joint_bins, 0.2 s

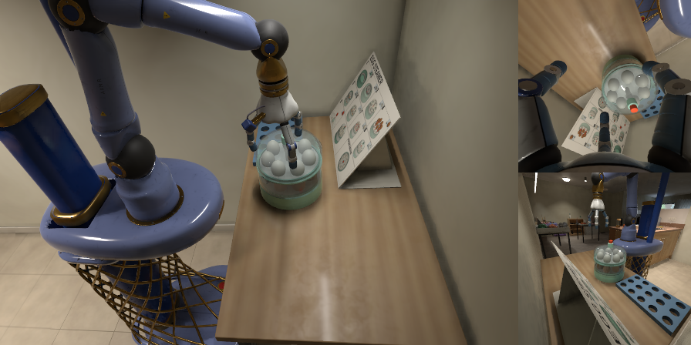R joints 13 3 23 113 -1 64 -108, 416 60 301, 0 1 -100, -47 88 1, 118, tips 0 -67 147, 58 34 147, -58 33 147. Torso joints 565. Base. Camera 518 -543 780, -20 72 -67, 98 15 -13

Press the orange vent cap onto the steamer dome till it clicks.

138 127 119 130 129 127 108 212 128 128 128 128 128 128 128 128 128 128 128 128 128
